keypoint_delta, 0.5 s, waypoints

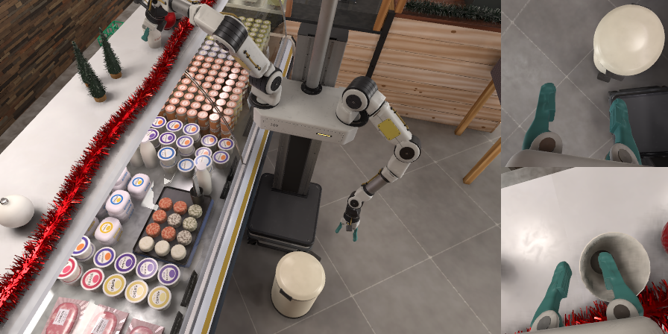R -383 722 1217, -48 85 23, 28 -10 96, 37. L 479 1389 696, -6 92 -39, -80 19 57, 71. Camera 2007, 2 79 61, 100 -3 0

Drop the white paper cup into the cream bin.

R500500500510496535490503465 L500500500500500500500500500
